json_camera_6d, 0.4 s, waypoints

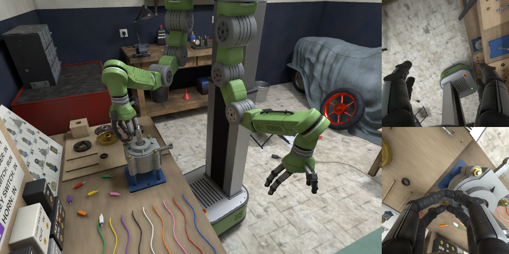R -249 40 858, 1 86 52, 92 20 -34, 0, tips 19 -5 144, 18 4 143, -18 9 145, -18 -8 145. L 345 208 756, 1 85 52, -100 2 -2, 126, tips 18 74 147, 18 -74 147, -18 -74 147, -18 74 147. Base. Camera 645, -1 -85 -52
{"right": {"position": [-0.249, 0.040, 0.858], "rotation": [0.391, -0.480, 0.785, 0.920, 0.195, -0.339], "gripper": 0.000, "thumb": [0.019, -0.005, 0.144], "index": [0.018, 0.004, 0.143], "middle": [-0.018, 0.009, 0.145], "ring": [-0.018, -0.008, 0.145]}, "left": {"position": [0.345, 0.208, 0.756], "rotation": [0.032, 0.519, -0.854, -0.999, 0.022, -0.023], "gripper": 0.126, "thumb": [0.018, 0.074, 0.147], "index": [0.018, -0.074, 0.147], "middle": [-0.018, -0.074, 0.147], "ring": [-0.018, 0.074, 0.147]}, "base": [0.000, 0.000, 0.000]}

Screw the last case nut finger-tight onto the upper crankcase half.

{"right": {"position": [-0.246, 0.043, 0.859], "rotation": [0.533, -0.447, 0.718, 0.846, 0.267, -0.462], "gripper": 0.000, "thumb": [0.019, 0.001, 0.141], "index": [0.018, -0.004, 0.140], "middle": [-0.018, -0.005, 0.139], "ring": [-0.018, 0.006, 0.139]}, "left": {"position": [0.344, 0.208, 0.756], "rotation": [0.031, 0.519, -0.854, -0.999, 0.022, -0.023], "gripper": 0.126, "thumb": [0.018, 0.074, 0.147], "index": [0.018, -0.074, 0.147], "middle": [-0.018, -0.074, 0.147], "ring": [-0.018, 0.074, 0.147]}, "base": [0.000, 0.000, -0.001]}
